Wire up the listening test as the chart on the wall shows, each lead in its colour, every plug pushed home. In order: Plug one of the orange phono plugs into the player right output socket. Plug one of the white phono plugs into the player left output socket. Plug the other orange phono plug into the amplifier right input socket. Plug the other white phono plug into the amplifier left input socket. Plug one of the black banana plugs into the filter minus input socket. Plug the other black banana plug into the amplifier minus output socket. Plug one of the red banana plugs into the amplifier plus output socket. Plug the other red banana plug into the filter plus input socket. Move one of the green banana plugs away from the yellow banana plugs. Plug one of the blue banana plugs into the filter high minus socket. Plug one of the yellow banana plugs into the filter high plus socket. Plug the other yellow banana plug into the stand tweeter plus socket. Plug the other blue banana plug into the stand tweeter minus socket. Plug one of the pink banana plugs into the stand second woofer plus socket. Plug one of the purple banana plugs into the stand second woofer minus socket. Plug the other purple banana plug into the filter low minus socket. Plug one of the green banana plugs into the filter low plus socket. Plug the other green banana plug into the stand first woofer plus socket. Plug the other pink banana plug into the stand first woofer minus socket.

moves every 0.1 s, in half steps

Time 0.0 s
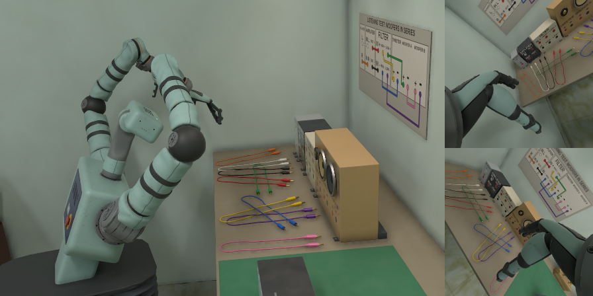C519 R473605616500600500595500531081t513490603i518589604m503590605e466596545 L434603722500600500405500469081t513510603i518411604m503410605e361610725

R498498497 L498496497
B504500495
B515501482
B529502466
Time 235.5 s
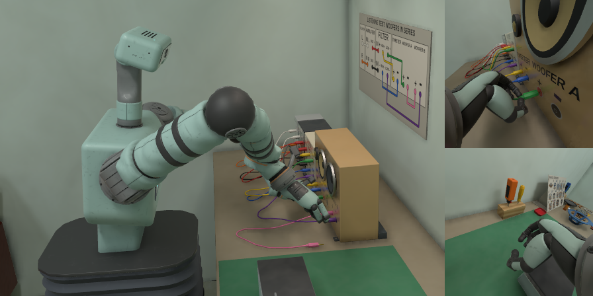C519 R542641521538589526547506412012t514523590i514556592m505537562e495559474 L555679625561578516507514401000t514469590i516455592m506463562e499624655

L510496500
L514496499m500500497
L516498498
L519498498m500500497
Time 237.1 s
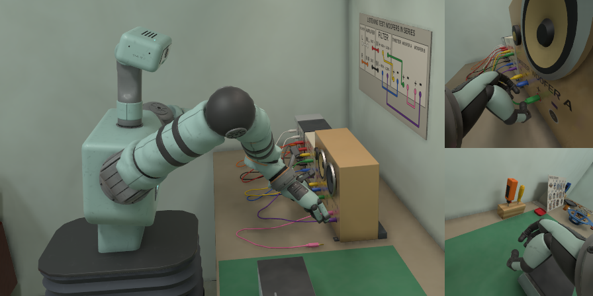C519 R542641521538589526547506412012t514523590i514556592m505537562e495559474 L554672623560579512505512401013t514478591i515443591m506463559e500619657

L481416459490512516500e516428498
L476416440489514521500i500501500m500500501e522408480
L471436424492508519500e529414452
L467458409494504512500
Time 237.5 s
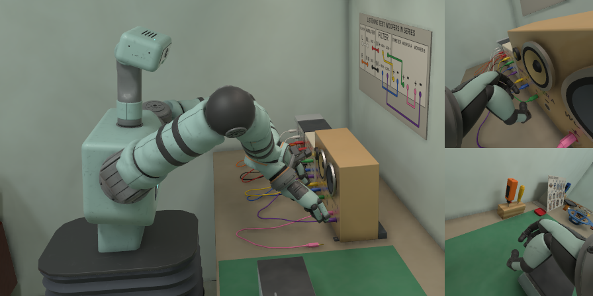C519 R542641521538589526547506412012t514523590i514556592m505537562e495559474 L549657611550587502496505400012t514478591i515443592m505463562e504601652

L464486402497500505500
L462512400497496500500
L463534404498494491500
L464548412499494486500
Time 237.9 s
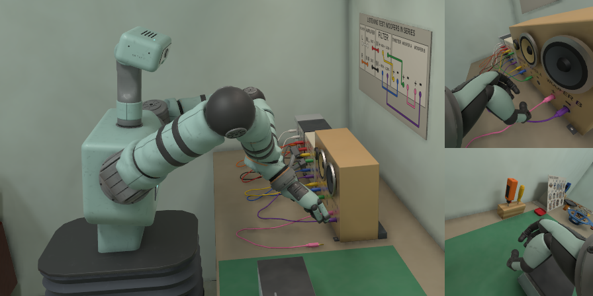C519 R542641520538589526547506412012t514523590i514556592m505537562e495559474 L541659589551586502498503400012t514478591i515444591m505463562e510596631

L466560420496496482500
L469568431497498480500
L474568447495500481500e492566435
L480564462495500484500e490568457
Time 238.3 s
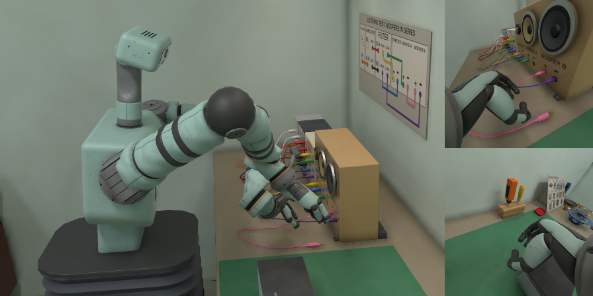C519 R542641520538589526547506412012t514523590i514556592m505537562e495559474 L536672575562579502500502400012t514478591i515444591m505463562e510606611

L487550480497500490500e490554475
L491532492
L496514498499502498500
hold
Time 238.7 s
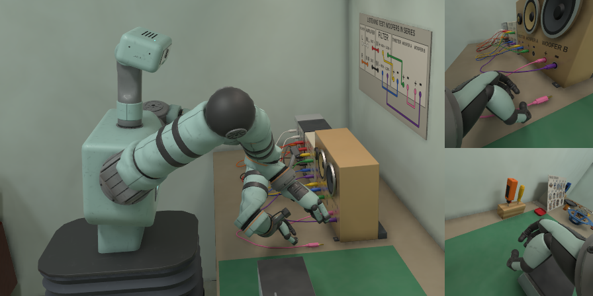C519 R542641520538589526547506412012t514523590i514556592m505537562e495559474 L534682570567574501500501400012t514478591i515444591m505463562e508614607

hold
hold
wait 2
L498496504
hold
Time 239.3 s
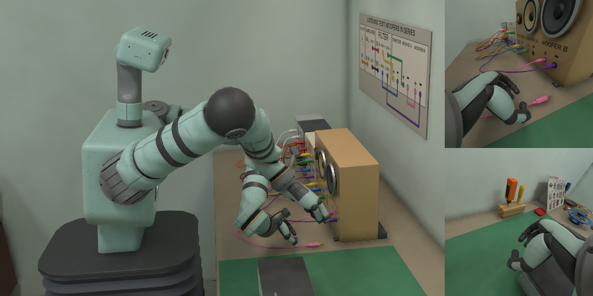C519 R542641520538589526547506412012t514523590i514556592m505537562e495559474 L534682570567574500500500400012t514478591i515444591m505463562e508614607

hold
hold
L510502503
L522508503
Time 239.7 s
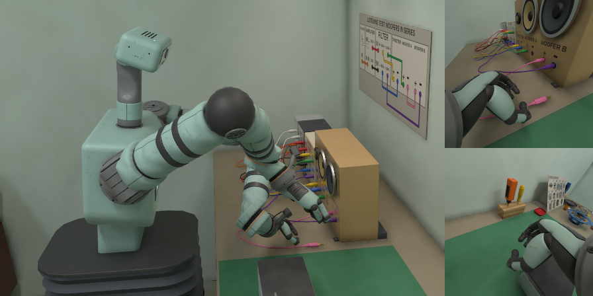C519 R542641520538589526547506412012t514523590i514556592m505537562e495559474 L536683570567574501500500400012t514478591i515444591m505463562e508615608

L532514503
L540516502
L534520504499502498500
L521522504
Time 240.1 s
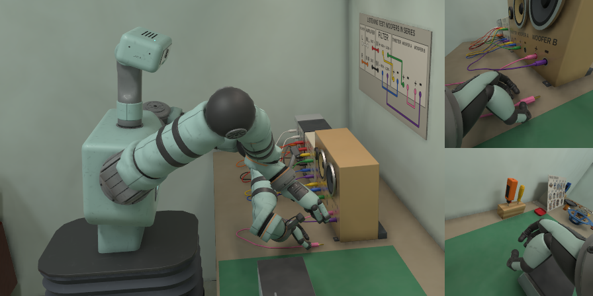C519 R542641520538589526547506412012t514523590i514556592m505537562e495559474 L544688571567574500500500400012t514478591i515444591m505463562e507621609

L508518501
L501510502
L498504501
hold
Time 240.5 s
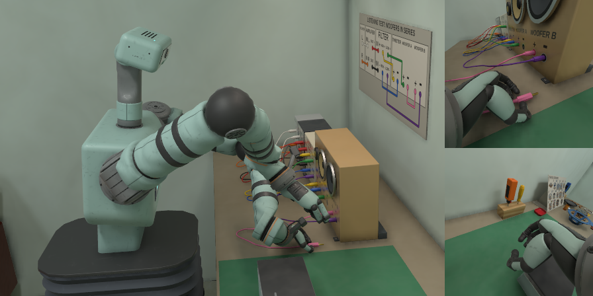C519 R542641520538589526547506412012t514523590i514556592m505537562e495559474 L545690571567574500500500400012t515478590i515444591m505463562e506624609

Lt500499500
hold
Lt500497500i500503500
Lt500495500i500505500
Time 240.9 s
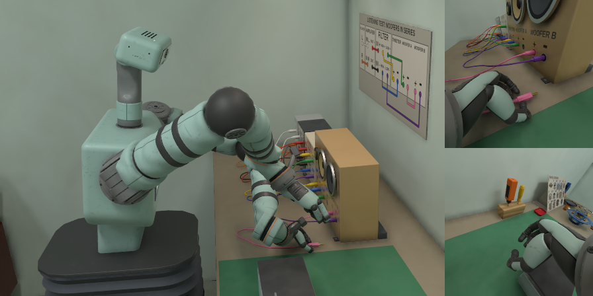C519 R542641520538589526547506412012t514523590i514556592m505537562e495559474 L545690571567574500500500400011t515477590i515444591m505463562e506624609

hold
Li500505500
Li500505500
Lt499503500
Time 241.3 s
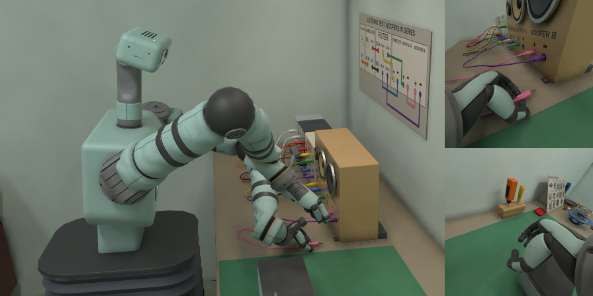C519 R542641520538589526547506412012t514523590i514556592m505537562e495559474 L545690571567574500500500400004t515473591i515450592m505463562e506624609

Li501505500
Lt500498498i501503498m500500499
Lt500492497i501506496m500500497
Lt501487495i502509494
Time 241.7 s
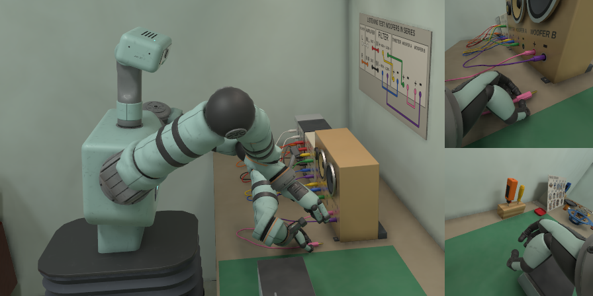C519 R542641520538589526547506412012t514523590i514556592m505537562e495559474 L545690571567574500500500400003t515474590i516453590m505463561e506625609

Lt500491497i501506497m500500497
Li501507497m500500497
Lt500494498i499506498
Li500505498m500500497
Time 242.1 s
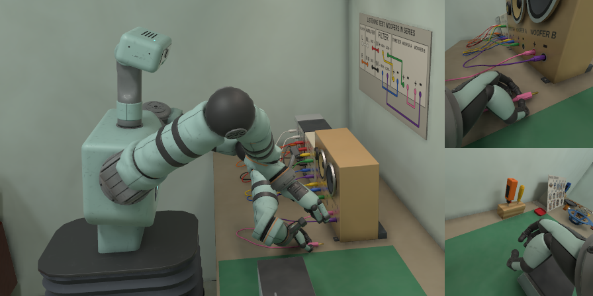C519 R542641520538589526547506412012t514523590i514556592m505537562e495559474 L545690571567574500500500400002t515472590i516453592m505463557e506625609

L497496502
L498484504i500506497m500500498
L502466506502500499500m500500498
L508444514504500499500
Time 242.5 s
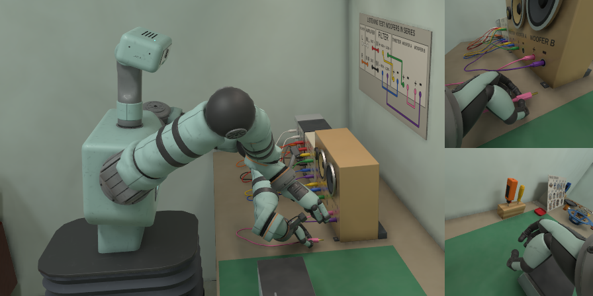C519 R542641520538589526547506412012t514523590i514556592m505537562e495559474 L545685572567574500499501400002t514472590i515453592m505463555e507622610

L511426524506502498500
L518420542505504493500t501493497i501507496m500499498
L522420561504504489500t501492497i502508496
L519434579503504488500t501491496i502509495e504458580
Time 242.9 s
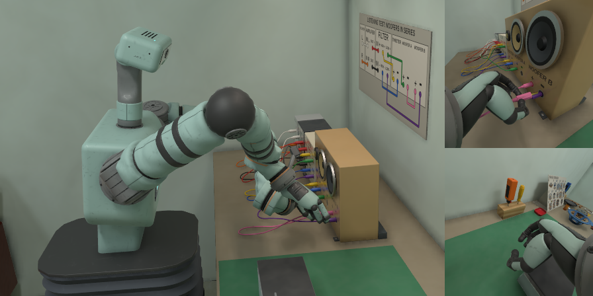C519 R542641520538589526547506412012t514523590i514556592m505537562e495559474 L550669582571570500496504400003t514472590i516453592m505462553e510608619

L514452593500506487500t501489495i502510494
L503480602504504492500t502488494i502511493
L492508600510498497500i501512493
L488532585518492504500
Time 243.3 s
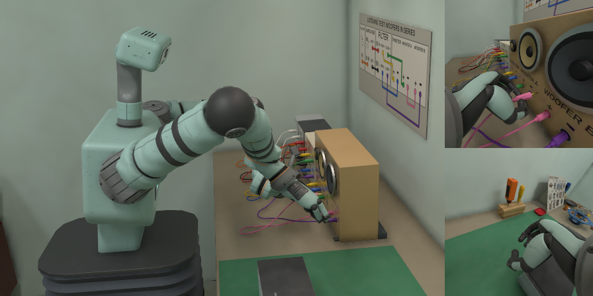C519 R542641521538589526547506412012t514523590i514556592m505537562e495559474 L551666601575567501494507400002t514472590i515453591m505462552e509604639

L489546567526488510500
L495546545527486512500
L503538526521488511500
L512528516515492509500
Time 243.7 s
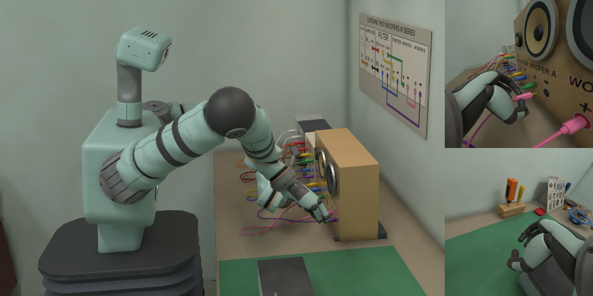C519 R542641520538589526547506412012t514523590i514556592m505537562e495559474 L550676613568571520502525403002t514472590i517453592m505462552e508609638

L516518510508496504500
L508506504
Lt502489495i501510494
L497496500500500500500t502493497i500507496
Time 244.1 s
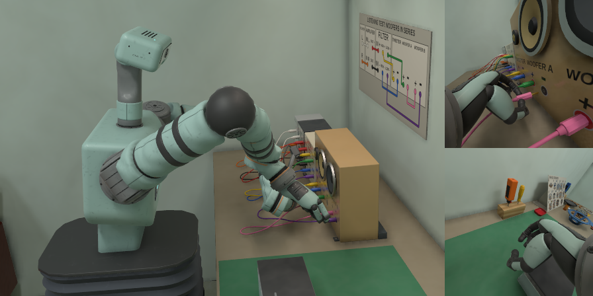C519 R542641521538589526547506412012t514523590i514556592m505537562e495559474 L552679614566571524503529404002t514472590i516453592m505462552e508612637

Lt501494498i500505497
hold
L498498501
L504498502
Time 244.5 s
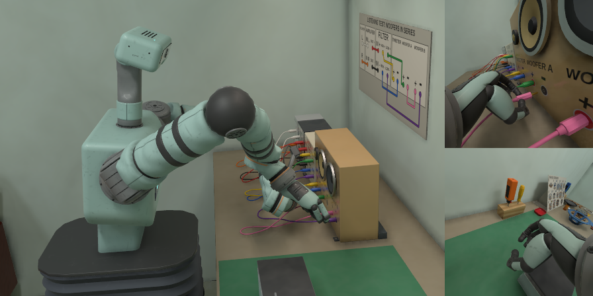C519 R542641520538589526547506412012t514523590i514556592m505537562e495559474 L552679614566571524503529404003t514472590i515453592m505462552e508612637

L511498501
L511498501
L508496501
L506496501
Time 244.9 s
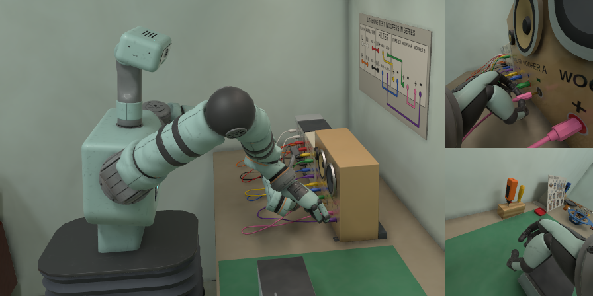C519 R542641521538589526547506412012t514523590i514556592m505537562e495559474 L556679615566571524503529404003t514472590i515453592m505462552e508613637

L503496500
L503496500
L506496501
L506496498500494503500
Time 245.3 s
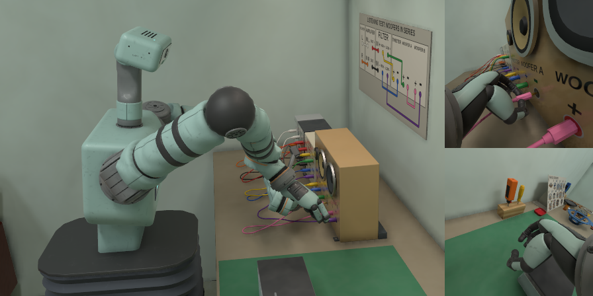C519 R542641521538589526547506412012t514523590i514556592m505537562e495559474 L557679615566571524504529404003t514472590i515453592m505462552e508614637

L506494498499490506500
L506496498t502493497i501507497
L507496499t503492496i502508496
Lt503491496i502509495
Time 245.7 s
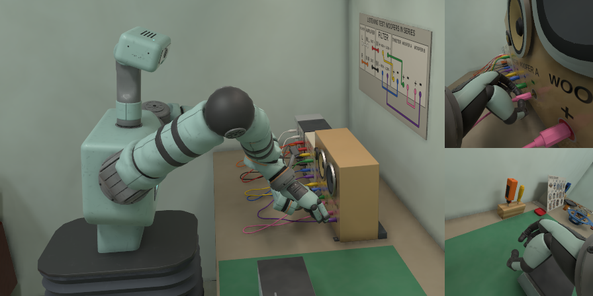C519 R542641520538589526547506412012t514523590i514556592m505537562e495559474 L558679614563573526507529404002t514472590i516453592m505462552e508614635

L503498500t503489495i502510494
Lt502488495i501511494
Li501512493
Lt503486493i502514491
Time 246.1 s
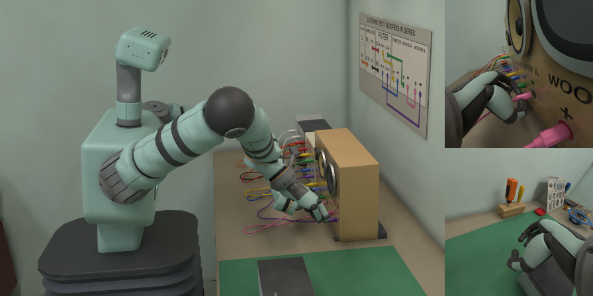C519 R542641521538589526547506412012t514523590i514556592m505537562e495559474 L558679614563573526507529404002t514472590i517452592m505462552e508614635

Lt504481488i503518486
L504498499t504480488i503519486
L507498499
L508498501
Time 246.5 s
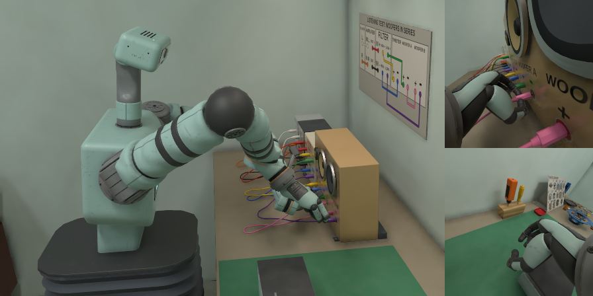C519 R542641521538589526547506412012t514523590i514556592m505537562e495559474 L559679614563573526507529404002t514471590i516452592m505462552e508614635

L514498502
L517498502
L518498501
L516498500
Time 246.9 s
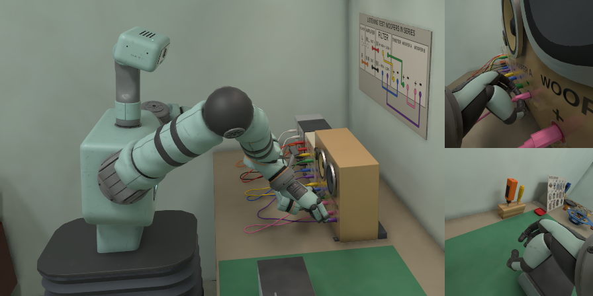C519 R542641520538589526547506412012t514523590i514556592m505537562e495559474 L560679614563573526507529404002t513471589i515452592m505462552e508615634

L514498502
hold
hold
L504498502t503485492i503516490
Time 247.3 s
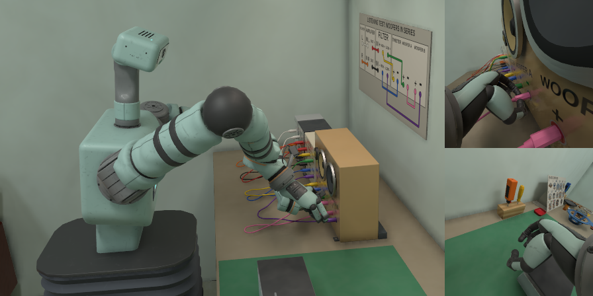C519 R542641521538589526547506412012t514523590i514556592m505537562e495559474 L560679614563573526507529404002t513471589i515452592m505462552e508615634

L498496501t501495498i501506497e498504504
L498496501t500501500i499500500
L497494500500498500500t500501500i500499500
L492484496t500502500i500498500
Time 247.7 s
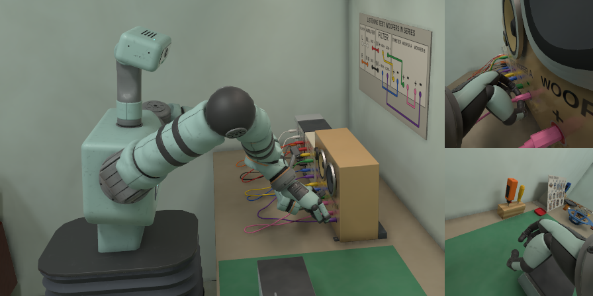C519 R542641520538589526547506412012t514523590i514556592m505537562e495559474 L560679614563573527507529404004t512473590i515451592m505462552e508615635

L487468490t500502500i500498500
L476448483t500506500i499493500m500500502
L466432476497502500500t501504501i499493500m500501505e510428487
L452420471494502499500e508402478
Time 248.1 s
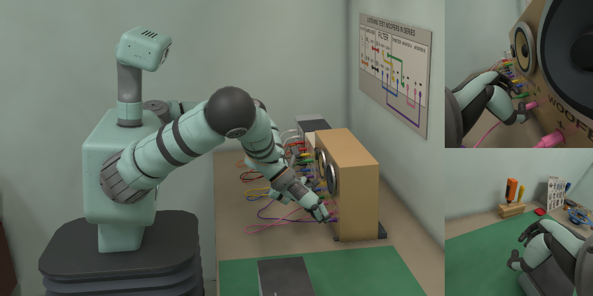C519 R542641521538589526547506412012t514523590i514556592m505537562e495559474 L556669610564573525506528404011t512477590i515446592m505462554e510604634

L443412469493500501500t502500501m500500505
L438412470493500501500m500500505
L437414468493500501500t501500500
L434416468491500502500m500501503
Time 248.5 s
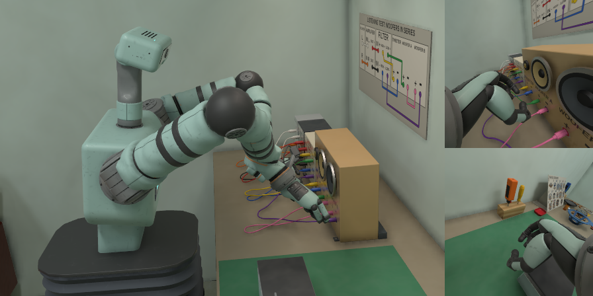C519 R542641520538589526547506412012t514523590i514556592m505537562e495559474 L541648602564574519505521402012t514478591i514443592m505463561e508581629

L433416469491500502500m500500502
L433416469491500502500m500500501
L434418471491500502500
L439428474493500501500
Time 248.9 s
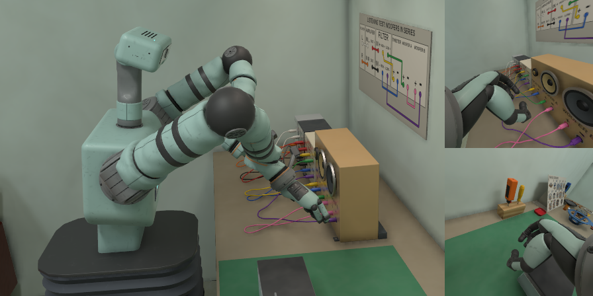C519 R542641520538589526547506412012t514523590i514556592m505537562e495559474 L528632596564575513503515401012t514478590i514443592m505463562e501562624

L447440478493500501500
L462454484
L477470490497498500500
L488484494
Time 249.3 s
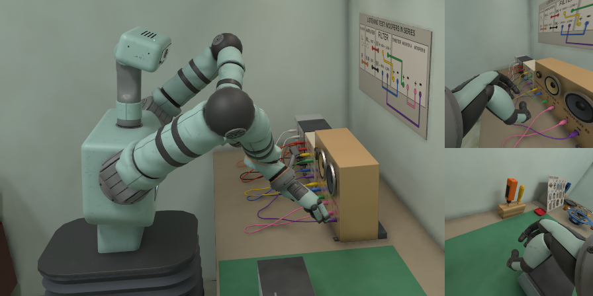C519 R542641520538589526547506412012t514523590i514556592m505537562e495559474 L520622592565575510503511401012t514478590i514443592m505463562e495552622

hold
hold
hold
hold
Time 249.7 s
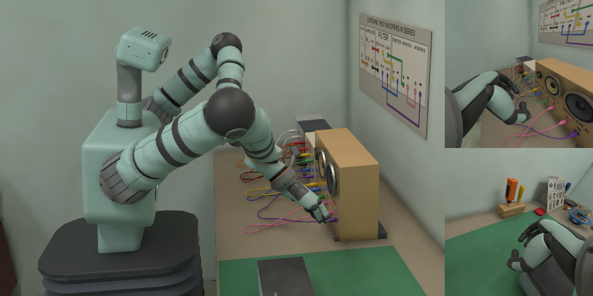C519 R542641520538589526547506412012t514523590i514556592m505537562e495559474 L520622592565576510504511401012t514478590i514443592m505463562e494551621

hold
hold
hold
hold
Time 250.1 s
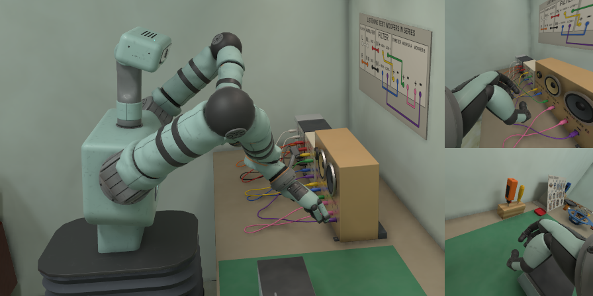C519 R542641520538589526547506412012t514523590i514556592m505537562e495559474 L519622592565576510504511401012t514478590i514443592m505463562e494551621

done
